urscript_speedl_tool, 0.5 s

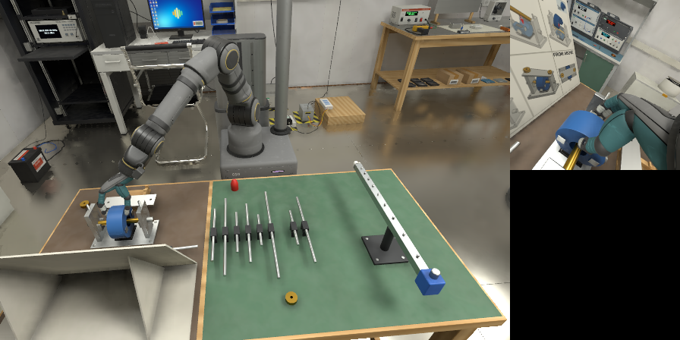R -384 542 549, 2 94 -33, -100 0 -8, 34, tips 13 16 105, 18 62 105, 4 63 105. Base. Camera 637, -1 60 80, 100 2 0

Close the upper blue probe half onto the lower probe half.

speedl(in_tool([0.002, -0.001, -0.003, 0.00, 0.00, 0.00]), a=5)
rq_move(126)
set_thumb([-0.005, -0.054, 0.013])
set_index([0.002, 0.037, 0.007])
set_middle([0.000, 0.026, 0.005])
set_base([0.000, 0.000, 0.000])
